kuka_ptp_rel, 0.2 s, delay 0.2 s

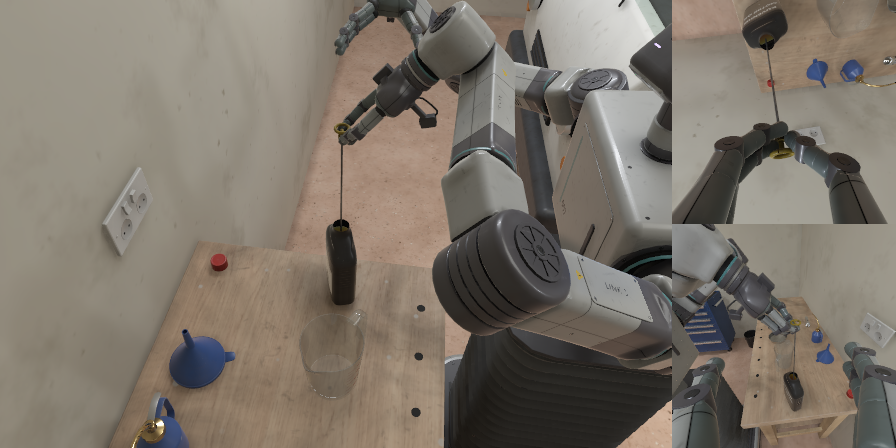R joints 64 45 -17 95 -63 90 -126, 477 -182 510, 8 92 -39, 100 -8 2, 126, tips 0 -75 146, 12 74 147, -12 74 147. L joints 127 21 -89 115 83 -97 -6, 511 -12 444, 65 9 -75, 8 98 18, 0, tips 0 9 146, 12 -4 145, -12 -12 146. Torso joints 305. Camera 427 670 980, 10 -66 -74, -99 -15 0

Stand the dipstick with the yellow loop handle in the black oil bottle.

R: PTP_REL {A1 -0.09, A2 0.01, A3 0.01, A4 0.01, A5 -0.01, A6 -0.02, A7 -0.05}
L: PTP_REL {A1 -2.48, A2 0.30, A3 -2.70, A4 2.52, A5 -3.59, A6 1.52, A7 2.68}
